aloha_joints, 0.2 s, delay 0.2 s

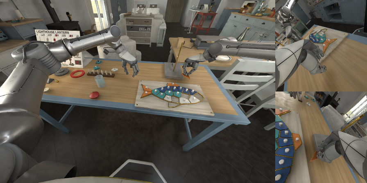R joints 93 69 -92 95 109 -41 -10, 723 -267 72, 0 -1 -100, 67 75 -1, 2, tips 17 39 134, 25 57 135, 7 58 136, -11 47 60. L joints 82 52 -64 87 123 -75 -56, 656 126 78, 0 -1 -100, 27 96 -1, 34, tips 14 -25 134, 26 -76 135, 7 -76 135, -11 -43 71. Torso joints 558. Base. Head 7 45. Camera 137 10 444, 69 9 -71, 13 -99 0
[1.427, 0.913, -1.124, 1.514, 2.155, -1.306, -0.986, 0.33, 0.014, -0.025, 0.134, 0.026, -0.076, 0.135, 0.007, -0.076, 0.135, -0.011, -0.043, 0.071, 1.618, 1.206, -1.613, 1.658, 1.911, -0.723, -0.168, 0.02, 0.017, 0.039, 0.134, 0.025, 0.057, 0.135, 0.007, 0.058, 0.136, -0.011, 0.047, 0.060, 0.558, 0.000, 0.000, 0.000, 0.126, 0.792]

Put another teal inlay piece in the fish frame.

[1.397, 1.069, -1.160, 1.462, 2.105, -1.163, -0.825, 0.34, 0.014, -0.025, 0.134, 0.025, -0.075, 0.135, 0.007, -0.076, 0.135, -0.011, -0.043, 0.071, 1.554, 1.242, -1.443, 1.775, 2.194, -0.964, -0.648, 0.00, 0.017, 0.051, 0.130, 0.025, 0.052, 0.133, 0.006, 0.051, 0.132, -0.011, 0.047, 0.060, 0.555, 0.000, 0.000, 0.000, 0.126, 0.792]
